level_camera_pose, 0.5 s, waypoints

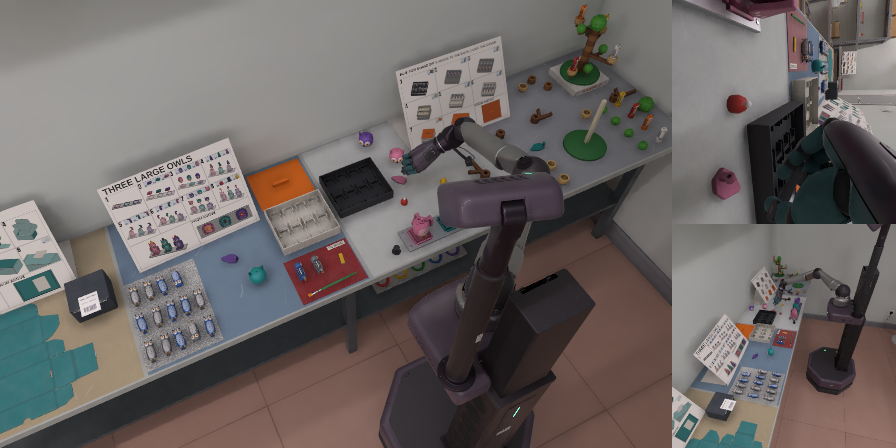R 174 1445 1265, -54 74 40, -61 -2 -79, 10, tips 15 30 124, 15 65 126, 6 44 74, -10 40 66, -21 39 60. Base. Camera 1526, -4 81 58, 100 5 0
R543861566446574540439498421010t500500500i500500500m500500500r500500500l500500500 B500500500

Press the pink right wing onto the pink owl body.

R543867566447576536443499418009i501500500m500499500l500501500
